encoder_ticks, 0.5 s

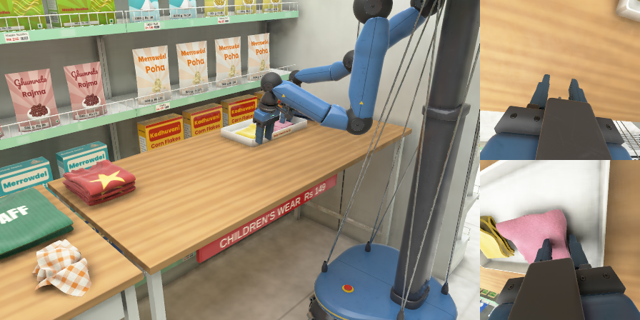R joints -2 41 35 18 -74 1, 656 -133 829, 4 30 -95, -7 -95 -30, 37. L joints 28 -5 122 10 -109 -26, 396 343 933, 21 -7 -98, -3 -100 7, 40. Torso joints 737. Base. Camera -519 1423 1454, 64 -66 -40, -72 -69 -1
2029,2517,2447,2251,1205,2064,37,2369,1993,3439,2162,812,1756,40,737,0,0,2048

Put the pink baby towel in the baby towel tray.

2017,2501,2501,2199,1173,2098,43,2369,1993,3440,2162,813,1756,40,737,0,0,2048
